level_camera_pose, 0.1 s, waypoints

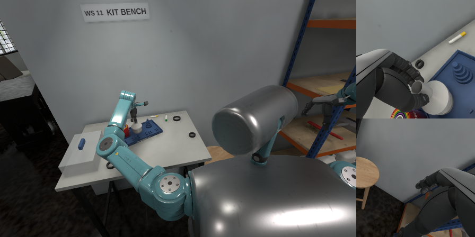R 570 393 573, 0 100 0, -7 0 100, 96, tips 15 -12 123, 21 106 124, 4 106 125. L -289 516 826, 1 100 3, 40 3 -91, 19, tips 16 -29 124, 24 -64 126, 7 -62 125. Base. Camera 616, -2 53 85, 100 4 0
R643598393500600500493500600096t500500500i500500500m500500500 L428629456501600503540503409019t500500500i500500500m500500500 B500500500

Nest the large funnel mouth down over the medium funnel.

R642598393 L428629457500600503540503409005t500493498i499503499m500503499
